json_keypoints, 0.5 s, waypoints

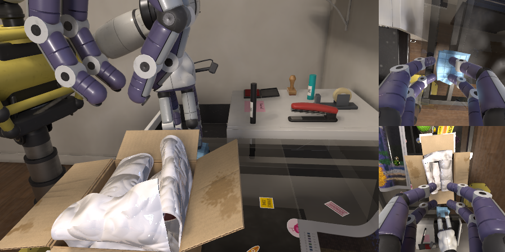R 816 -369 1050, 0 0 -100, -97 -25 0, 28, tips 30 -27 235, 29 27 234, -29 27 234, -29 -27 235. L 723 -31 794, 13 -2 -99, 37 -93 7, 37, tips 29 31 235, 29 -31 235, -29 -31 235, -29 31 235. Camera 1032 -636 1125, -41 82 -40, 91 41 -7
{"right": {"points": [816.1, -368.8, 1170.3, 839.9, -362.6, 1050.4, 793.1, -374.4, 1050.2], "thumb": [29.8, -26.7, 234.6], "index": [29.5, 27.1, 234.4], "middle": [-29.5, 27.4, 234.2], "ring": [-29.5, -27.2, 234.6]}, "left": {"points": [707.2, -28.1, 912.7, 733.4, -57.2, 795.8, 712.3, -4.6, 791.7], "thumb": [29.5, 31.2, 234.7], "index": [29.5, -31.2, 234.7], "middle": [-29.5, -30.6, 234.6], "ring": [-29.5, 30.9, 234.9]}}

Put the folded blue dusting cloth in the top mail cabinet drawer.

{"right": {"points": [815.7, -368.6, 1170.0, 839.9, -362.7, 1050.2, 793.0, -374.5, 1049.9], "index": [29.5, 27.8, 234.7], "middle": [-29.5, 28.1, 234.5], "ring": [-29.5, -27.1, 234.5]}, "left": {"points": [707.4, -28.6, 907.0, 733.7, -58.0, 790.1, 712.5, -5.0, 786.0], "thumb": [29.5, 30.4, 234.5], "index": [29.5, -31.3, 234.7], "middle": [-29.5, -30.2, 234.5], "ring": [-29.5, 30.4, 234.7]}}
